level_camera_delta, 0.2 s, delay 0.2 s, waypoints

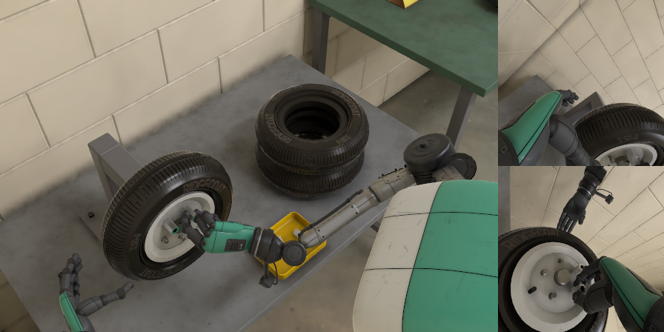R -151 906 686, -65 0 76, -72 -32 -61, 9, tips 15 34 124, 24 57 125, 6 59 125, -10 43 56, -22 42 51. L -328 933 576, 48 1 88, 88 -1 -48, 96, tips 15 21 118, 21 -115 119, 4 -115 120, -13 -116 117, -28 -113 96. Base. Camera 1208, -3 74 67, 100 4 0

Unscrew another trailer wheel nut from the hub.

R500499500512499486504t500498500i500503500m500502500r500500500l501499501 L499500500500500501500t500499500i500500500m500501500r500500500l500501500 B500500500
